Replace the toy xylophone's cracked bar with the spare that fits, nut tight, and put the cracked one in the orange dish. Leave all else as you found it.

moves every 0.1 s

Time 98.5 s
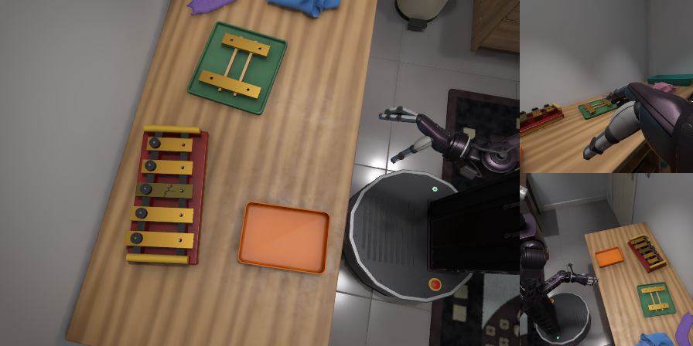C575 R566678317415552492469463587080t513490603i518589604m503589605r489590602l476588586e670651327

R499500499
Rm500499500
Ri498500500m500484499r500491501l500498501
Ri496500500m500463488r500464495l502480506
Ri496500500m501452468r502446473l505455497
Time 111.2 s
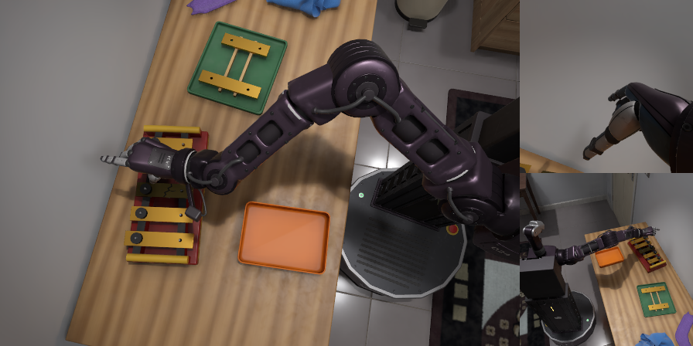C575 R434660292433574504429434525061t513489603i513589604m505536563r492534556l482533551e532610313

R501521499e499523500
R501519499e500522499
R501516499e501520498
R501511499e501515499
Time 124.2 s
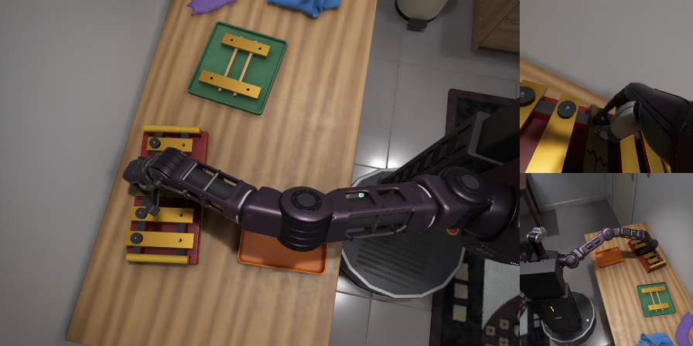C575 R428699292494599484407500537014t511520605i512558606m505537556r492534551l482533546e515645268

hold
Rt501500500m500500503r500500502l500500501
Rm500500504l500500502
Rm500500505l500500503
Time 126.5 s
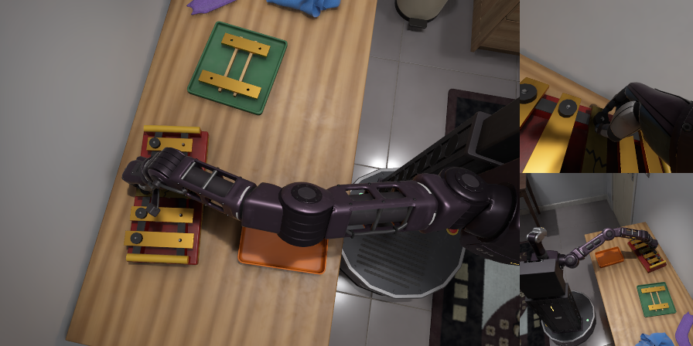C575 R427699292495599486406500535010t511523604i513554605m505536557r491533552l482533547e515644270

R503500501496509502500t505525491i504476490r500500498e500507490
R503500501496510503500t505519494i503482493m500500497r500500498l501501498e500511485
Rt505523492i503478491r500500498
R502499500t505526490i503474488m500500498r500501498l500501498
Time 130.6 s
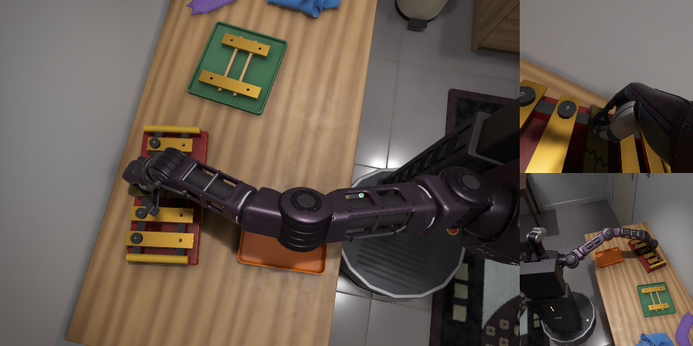C575 R428700292494599484407500537015t512520604i513558605m506537558r492533552l482533547e515646268

R501499499
Ri500501500m500500502r500500501l500500501
Rm500500503r500500502
Rl500500501
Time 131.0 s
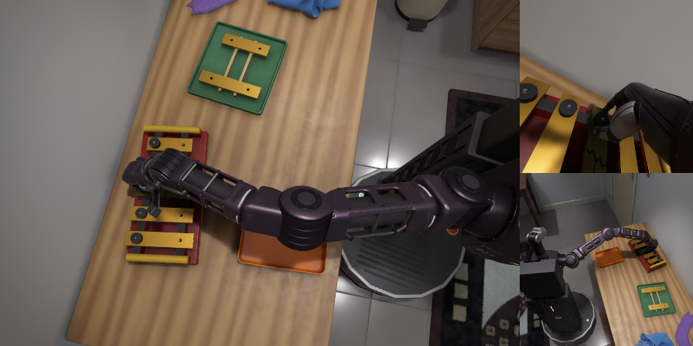C575 R427699292494599487406499534016t512519604i513559605m506536560r492533554l482533548e515645268

Rm500500502l500500501
Rr500500501l500500501
R501499500500499499500l500500501e500500507
Rl500500501e500498509
R501499501
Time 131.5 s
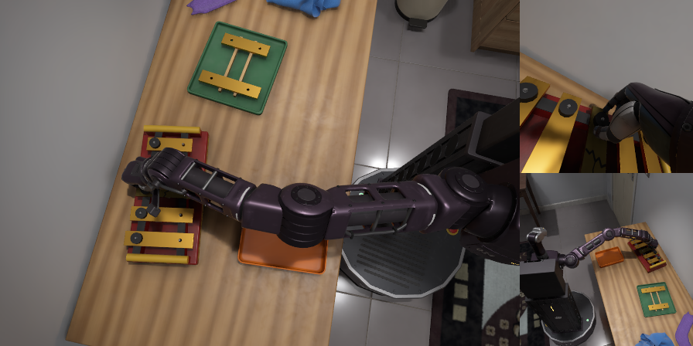C575 R427699292495599487406500533017t512519604i513559605m506536562r492533555l482533549e515644270

hold
hold
hold
Rt501505500i500496500
hold
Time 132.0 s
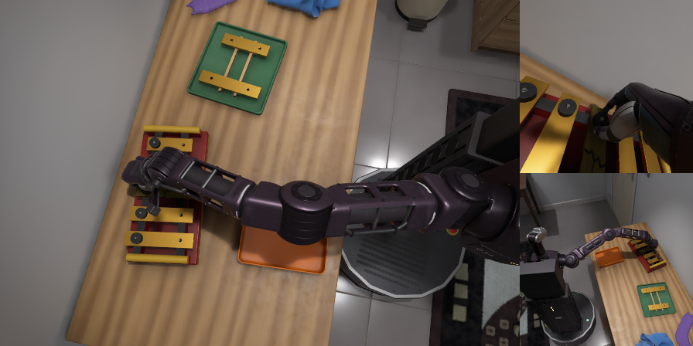C575 R427699292495599487406500533014t512520604i513558605m506536562r492533555l482533550e515644271

Ri500496500
Rt500499500i500496500
Rt501506499i501495499
Rt502521494i503482494m500500499r499501499l500500499
Rt504533486i505472486m500500497r500500497l500500498
Rt505536483i506469483l501500498
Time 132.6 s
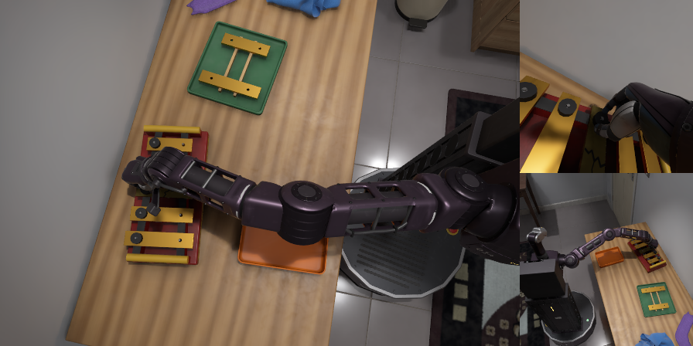C575 R428700292496599487406500533010t512522604i514554605m506536561r492534554l482533549e515644271

R501499499500501501500t505536483i505468483m500500497r500500498l501500498
R501499500499502501500m500500497r500500498l501501498
R502499500498505501500r500500498l500500498
R502500501496509502500m500500497r500500498l500500498e500507491
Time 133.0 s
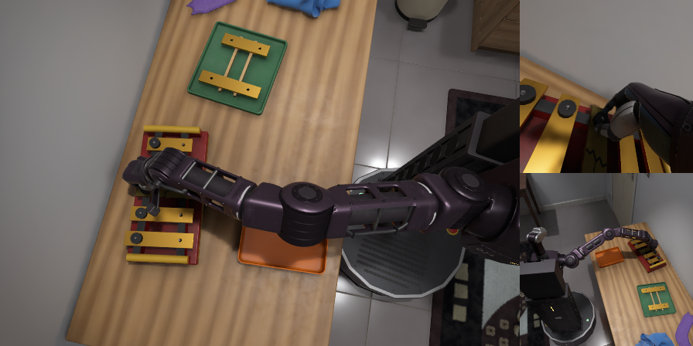C575 R428699292494599485407500537009t511523604i514554605m506537557r492533551l482534546e515644270

R503499500496510503500e499510485
R503499500497507502500t507535483m500500498r500500498l500500498
hold
Rt509534483i505467482m500501498r500501498l500501498
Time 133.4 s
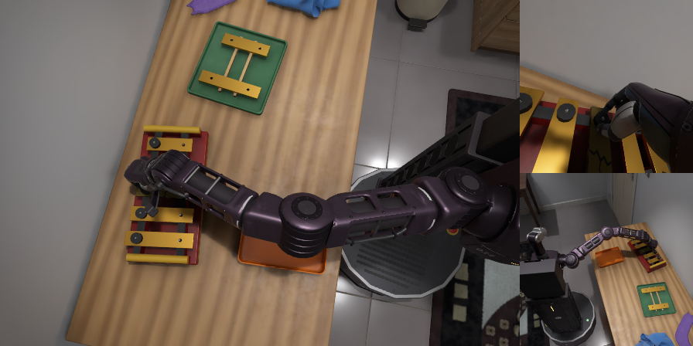C575 R428699292490598482410499545009t509524604i514555605m506537554r492533549l482534544e515646266

hold
hold
R501499500502495499500t505518494i502482493
R501499500504491498500t499500500i500499500m500499501r500499501l500499501
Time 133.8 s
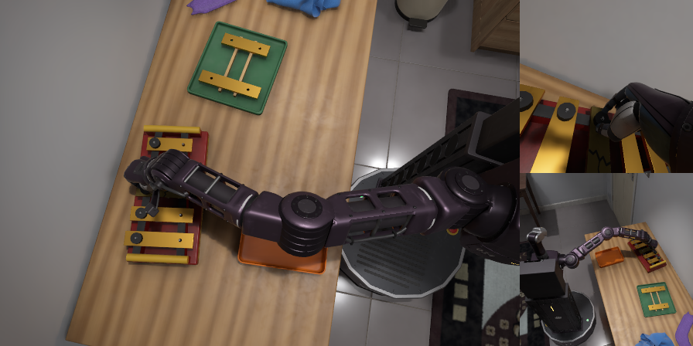C575 R428699292492598483409500541010t511523604i514555605m506538553r492534548l482534543e515646266

R500499500504490498500t499498500i500502500e498499513
R500499500503493498500t499496500i500504500
R501499500502496499500i500504500
Ri500503500
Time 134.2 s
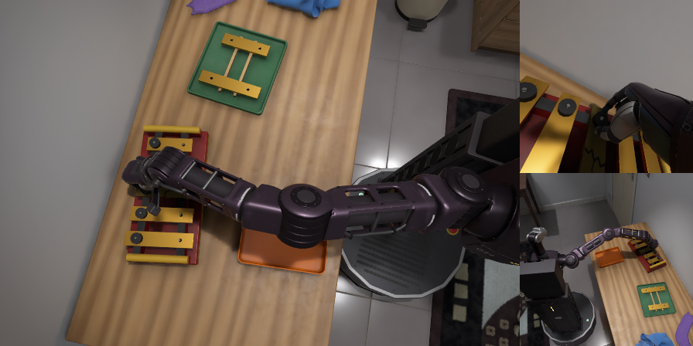C575 R428699292495599487406500533016t510519604i514559605m506537554r492533549l482533544e515645269

Rt500498500i499500500m500500501r500500501l500500501
Rt501499500i499500500m500500505r500500503
Rt502499500l500500503
Rt502500500m500500505r499501505l500500503
Rm499500504e500499504
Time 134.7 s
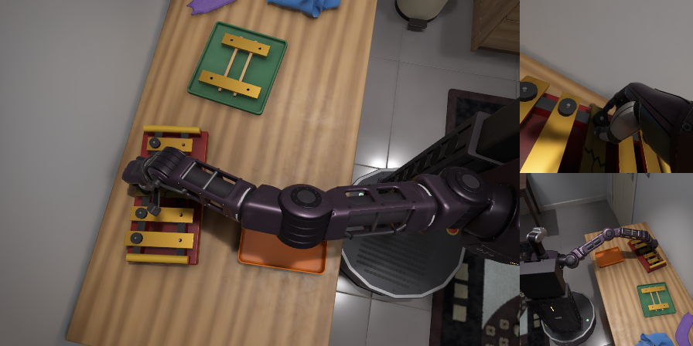C575 R428699292495599487406500533017t511518604i513559605m506536558r492533551l482533546e515645269

R501499499500501500500r500500502
Rr500500502l500500501
Rm500500501r500500501l500500501
R501500500e500499505
